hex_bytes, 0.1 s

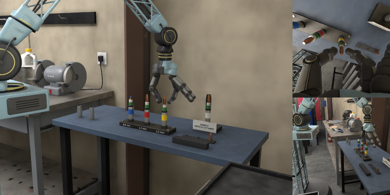R 84 292 1366, 0 100 0, 96 0 -28, 22, tips 0 -23 176, 30 125 157, 0 22 178, -30 124 157. Camera 449, 0 20 98, 100 0 0

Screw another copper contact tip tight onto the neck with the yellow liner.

8048017FF800800801DDC800800800800800800800800800800800800
